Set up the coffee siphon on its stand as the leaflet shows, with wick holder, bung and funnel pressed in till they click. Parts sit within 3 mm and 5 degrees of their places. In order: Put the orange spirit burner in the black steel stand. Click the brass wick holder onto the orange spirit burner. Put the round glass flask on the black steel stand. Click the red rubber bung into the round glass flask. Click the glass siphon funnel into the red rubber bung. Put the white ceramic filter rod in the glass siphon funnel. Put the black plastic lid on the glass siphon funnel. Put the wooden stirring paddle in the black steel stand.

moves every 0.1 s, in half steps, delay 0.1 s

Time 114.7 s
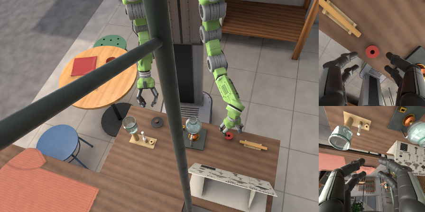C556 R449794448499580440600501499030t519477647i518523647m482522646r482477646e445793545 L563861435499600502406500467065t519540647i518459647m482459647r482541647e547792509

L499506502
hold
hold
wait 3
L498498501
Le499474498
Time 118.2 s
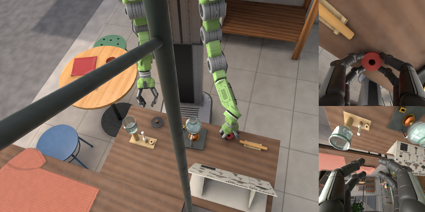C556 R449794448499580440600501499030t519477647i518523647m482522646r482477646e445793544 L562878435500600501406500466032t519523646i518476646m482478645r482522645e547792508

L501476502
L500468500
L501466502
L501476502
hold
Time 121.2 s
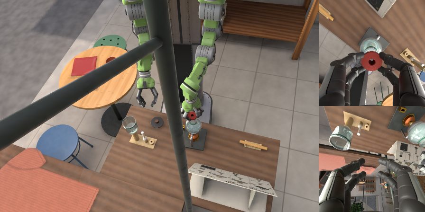C556 R449794448499580440600501499030t519477647i518523647m482522646r482477646e445795543 L508815438501600499406500466031t519523646i518476646m482478645r482522645e531772509

L501516504t499482493
L501504502
hold
hold
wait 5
L503500503499500498500
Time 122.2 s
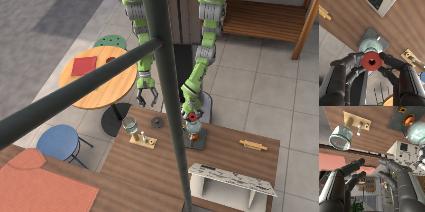C556 R449794448499580440600501499030t519477647i518523647m482522646r482477646e445795543 L508819438500600498406500466032t519523646i518476646m482478645r482522645e532775510

L503502503501500498500
L503508503
L501512504
L501514504
L501512502
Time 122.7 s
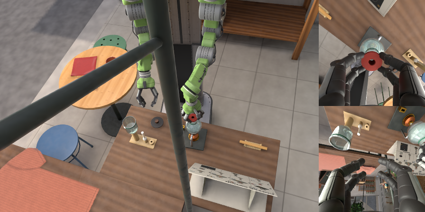C556 R449794448499580440600501499030t519477647i518523647m482522646r482477646e445795543 L509821438501600499406501466032t519523646i518476646m482478645r482522645e532775510

L501512502
L501514502
L501514502
L501514502
L501512502t499480491i501529487m501525490r501475489
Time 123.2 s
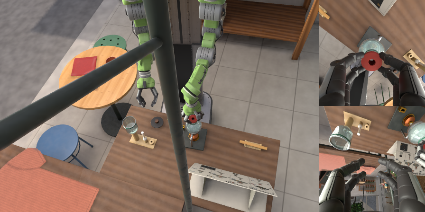C556 R449794448499580440600501499030t519477647i518523647m482522646r482477646e445795543 L508824438501600499406501466031t519523646i518476646m482478645r482522645e532777510

Lt499477490i501533485m501529488r501471487
Lt499475489i501536483m501532486r501468485
Lr501469485
Lr501469485
Li501536483m501532486r501469486
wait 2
L501506504
L501500504
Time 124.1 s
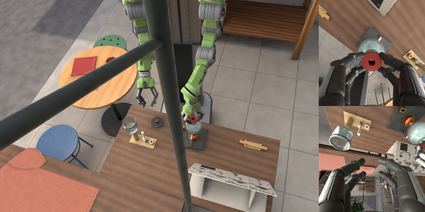C556 R449794448499580440600501499030t519477647i518523647m482522646r482477646e445795543 L508824438501600499406501466031t519522645i518476645m482478645r482521645e532777510

L501496502
L501492502
Lt499481493i501529488m501524491r501477491
L501494504t499483494i501526490m501521493r501479493
Li501526490m501521493
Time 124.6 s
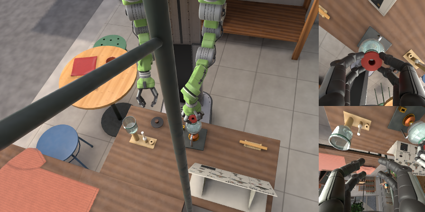C556 R449794448499580440600501499030t519477647i518523647m482522646r482477646e445795543 L508823438501600499406501466031t519523645i518476646m482478645r482521645e532777510

L501496502i501526490r501479492
hold
hold
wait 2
L501502504
L501504504t499486495i501520493m501516495r501483494
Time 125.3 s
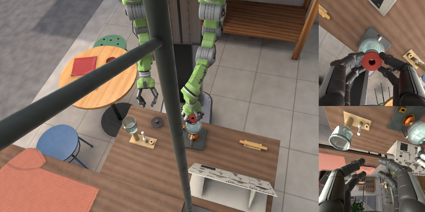C556 R449794448499580440600501499030t519477647i518523647m482522646r482477646e445795543 L508823438501600499406501466031t519523646i518476646m482478646r482522645e532777510

L502504501t500495499i500507499m500506499r500494499
Lt500501500i500499500m500499500r500501500
Lt500501500m500499500
Lt500502500i500499500m500499500r500502500
Lt500502500i500498500m500498500r500502500
Lt500505500i500495500m500494500r500506500
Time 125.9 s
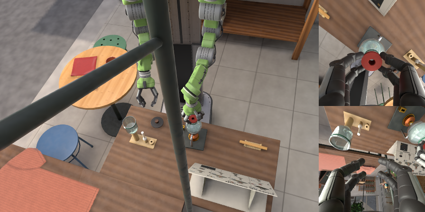C556 R449794448499580440600501499030t519477647i518523647m482522646r482477646e445795543 L509824438501600499406501466036t519525646i518473646m482475646r482524646e532777510

Lt499505500i500494500m500493500r500507500
Li500497500
hold
hold
hold
R475514500501498502500t500494500i500506500m500506500r500494500 L501482504
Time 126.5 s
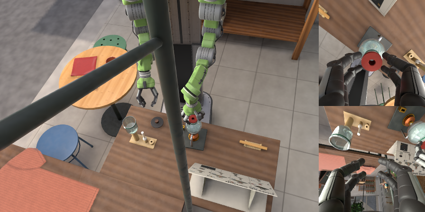C556 R449794448499580440600501499030t519477647i518523647m482522646r482477646e445795543 L509824438501600499406501466047t518531646i518468646m482468646r482532646e532777510

R448528499502498501500t500489500i500511500m500512500r500488500 L501464504
R430536502506496500500t500485500i500516500m500516500r500484500 L502446501501498502500r500500501
R418536503511494501500t500483500i500518500m500518500r500482500 L510440499501494502500
R411538501517494502500t500483500i500518500m500518500r500482500 L527454501501486502500
R410540497523492502500t500483500i500518500m500518500r500482500 L547480506501480504500
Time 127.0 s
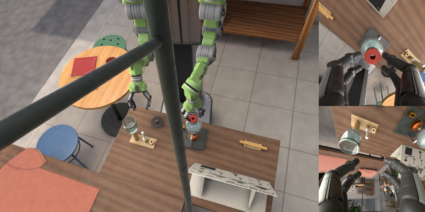C556 R435801448500583444600501502062t519461647i518538647m482538647r482462647e443796544 L510814438500600499407500464047t518531646i518468646m482468646r482532647e532772509

R417540493527492501500 L571506510500474506500
R431540491527494501500 L587522510500468506500
R456540489521498501500 L593528515500464506500
R479536491513500501500 L592528519497462505500
R495522495 L591528524493462504500
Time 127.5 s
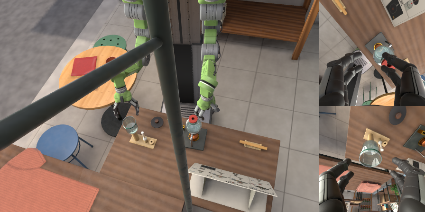C556 R416813446503593464600500509096t519444647i518556647m482555647r482444647e436792533 L528815440495600498419495442047t518531646i518468646m482468646r482532647e539775515

L590526526492462502500
L592526528492464502500
L595526525492468500500
L592522519494476500500
L585516515496482499500
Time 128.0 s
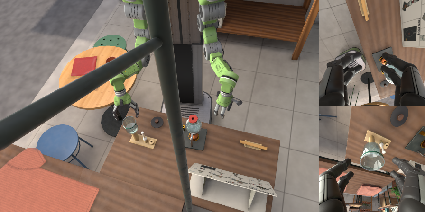C556 R415816446503594466600500509096t519444647i518556647m482556647r482444647e436792532 L553823446494599489443487419047t518531646i518468646m482468646r482532647e544783525

L565510512496490499500
L542506510498496499500
L520500507499498498500
hold
L501498502
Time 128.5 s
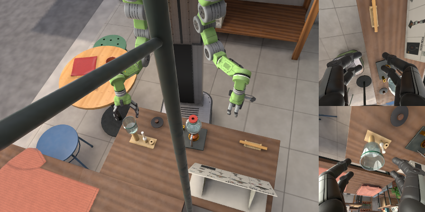C556 R415816445503594466600500509096t519444647i518556647m482556647r482444647e436792532 L568826448494599486451485414047t518531646i518468646m482468646r482532647e546785527

hold
hold
hold
R501520496
R501540489
R500546485502500499500
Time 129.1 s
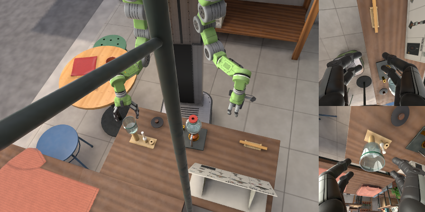C556 R415819444503594466600500509096t519444647i518556647m482556647r482444647e436793532 L568826448495599486451485414047t518531646i518468646m482468646r482532647e546785527

R500542485
R503536487
R504530491
R502522493
R503516495
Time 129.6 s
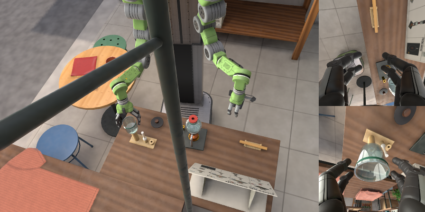C556 R416829440503594467600500509096t519444647i518556647m482556647r482444647e436795531 L568826448495599486451485414047t518531646i518468646m482468646r482532647e546785527

R502510499
hold
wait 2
Rt500507500i500496500m500494500r500505500
Rt500513500i500490500m500489500r500511500
Rt500512500i500489500m500488500r500512500
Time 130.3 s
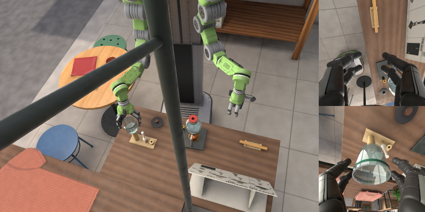C556 R416831440503594467600500509094t519446647i518555647m482555647r482445647e436796531 L568826448495599486451485414047t518531646i518468646m482468646r482532647e546785527

Ri500489500m500488500r500512500
Rt500503500i500490500m500495500r500505500
Rt500491500i500495500m500499500r500505500
Rt500499500i500493499m500492499r500508499
Rt500512499i500477496m500475496r500525496
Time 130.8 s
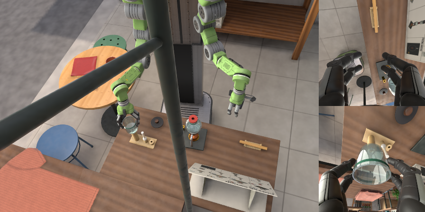C556 R416831440503594467600500509073t519454647i518543647m482542647r482457647e436796531 L568826448495599486451485414047t518531646i518468646m482468646r482532647e546785527

R500492500t500526496i500462490m500462489r500539489
R501480502t500526495i500460488m500460488r500543487
R501472502m500462488
R500468500
R500466500
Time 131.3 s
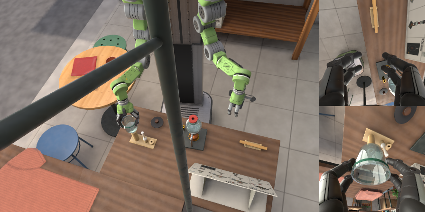C556 R416828440503594467600500509068t519456646i518540646m482538646r482459646e436795530 L568826448495599486451485414047t518531646i518468646m482468646r482532647e546785527

R499464502
R499464502
R499462502
R499460502
R501460502
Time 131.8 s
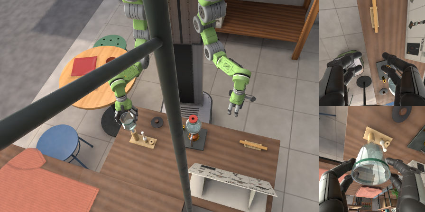C556 R416819440503594467600500509068t519456646i518540646m482538646r482459646e435792528 L568826448495599486451485414047t518531646i518468646m482468646r482532647e546785527

R501458502
R501454502
R501450502
R501450504
R500452508
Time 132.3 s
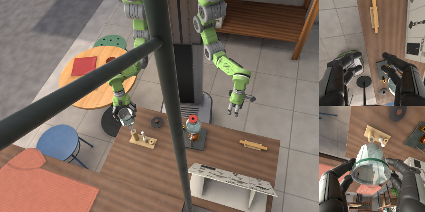C556 R416808440503594467600500509068t519456646i518540646m482538646r482459646e434788524 L568826448495599486451485414047t518531646i518468646m482468646r482532647e546785527

R499456513
R499468511
R498484507
hold
hold
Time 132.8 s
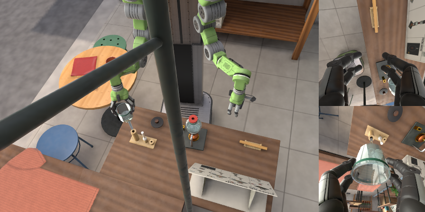C556 R416798441503594466600500509068t519456646i518540646m482537646r482459646e433783523 L568826448495599486451485414047t518531646i518468646m482468646r482532647e546785527

hold
hold
R528486503500494500500
R556474502500486500500
R581462501500476500500
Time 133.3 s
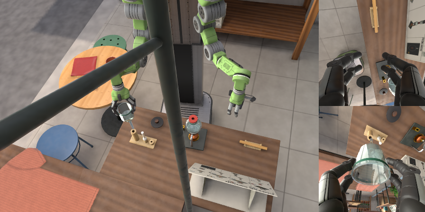C556 R419797441504594467599500512068t519456646i518540646m482537646r482459646e434783523 L568826448495599486451485414047t518531646i518468646m482468646r482532647e546785527

R591456501500470500500
R593450500500464500500
R589452499500462500500
R582454499500460500500
R578456498502460499500
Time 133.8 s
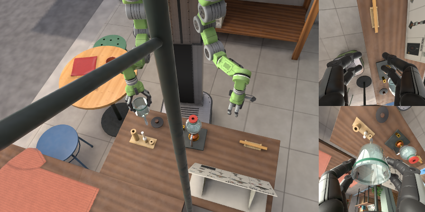C556 R443785441513594469591501541068t519456646i518540646m482537646r482459646e440774521 L568826448495599486451485414047t518531646i518468646m482468646r482532647e546785527

R576458497502462499500
R577460494500462500500
R578462496499460498500
R579460500499460498500
R579458502500462500500
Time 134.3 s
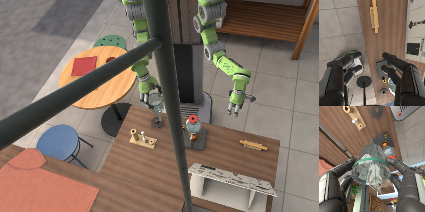C556 R464775439523595477570500571068t519456646i518540646m482537646r482459646e446762516 L568826448495599486451485414047t518531646i518468646m482468646r482532647e546785527

R579456502500462500500
R583456501499460498500
R587456500499460498500
R593456498500462500500
R595462498500464500500e541444475 Le499502498
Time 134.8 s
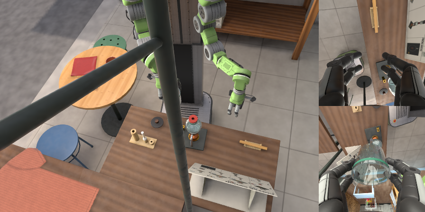C556 R488764439529595488540500592068t519456646i518540646m482537646r482459646e454748510 L568826448495599486451485414047t518531646i518468646m482468646r482532647e546785527

R584486499498468499500e537470476
R570512498498474499500e530498480
R545532499499484498500e520516489
R524538498499494498500e510522497
R512538499
